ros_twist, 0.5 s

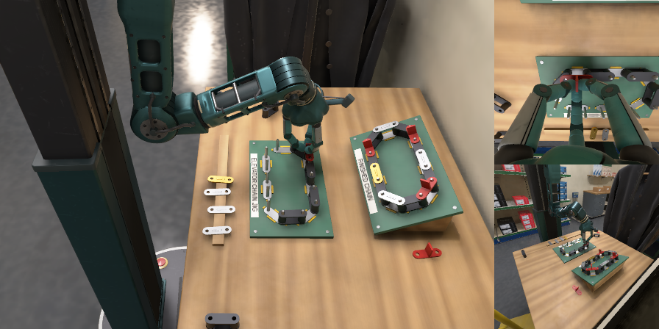R 355 62 69, 12 0 -99, -54 -84 -6, 0, tips 0 -8 152, 8 5 152, -7 4 152. Base. Camera 177 -681 752, 4 71 -70, 100 -5 1

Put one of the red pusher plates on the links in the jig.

twist: {linear: {x: 0.002, y: -0.002, z: -0.006}, angular: {x: -0.01, y: 0.00, z: 0.03}}
gripper: {position: 0.000}
thumb: {thumb_x: 0.000, thumb_y: 0.000, thumb_z: 0.000}
index: {index_x: 0.001, index_y: -0.003, index_z: -0.002}
middle: {middle_x: -0.002, middle_y: 0.000, middle_z: 0.001}
cmd_vel: {linear: {x: 0.000, y: 0.000}, angular: {z: 0.000}}
